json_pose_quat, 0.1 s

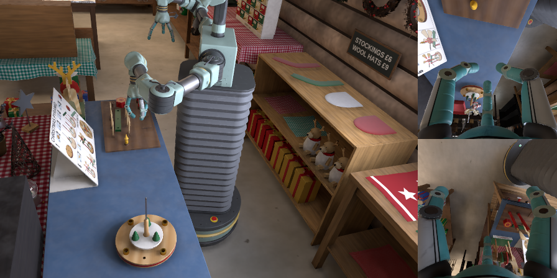R 334 -389 339, 0 0 -100, 0 100 0, 142, tips 0 -82 147, 71 41 147, -71 41 147. L 351 335 229, -9 21 -97, -55 -82 -13, 37, tips 0 27 147, 23 -13 147, -23 -13 147. Base. Camera 124 1620 1066, -6 -81 -59, -99 0 10
{"right": {"position": [0.334, -0.389, 0.339], "rotation": [0.001, 0.000, -1.000, 0.000], "gripper": 0.142, "thumb": [0.000, -0.082, 0.147], "index": [0.071, 0.041, 0.147], "middle": [-0.071, 0.041, 0.147]}, "left": {"position": [0.351, 0.335, 0.229], "rotation": [0.090, -0.952, 0.282, 0.072], "gripper": 0.037, "thumb": [0.000, 0.027, 0.147], "index": [0.023, -0.013, 0.147], "middle": [-0.023, -0.013, 0.147]}, "base": [0.000, 0.000, 0.000]}

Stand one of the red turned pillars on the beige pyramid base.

{"right": {"position": [0.335, -0.389, 0.339]}, "left": {"position": [0.366, 0.258, 0.232], "rotation": [0.068, -0.925, 0.367, 0.064], "thumb": [0.000, 0.026, 0.147]}}
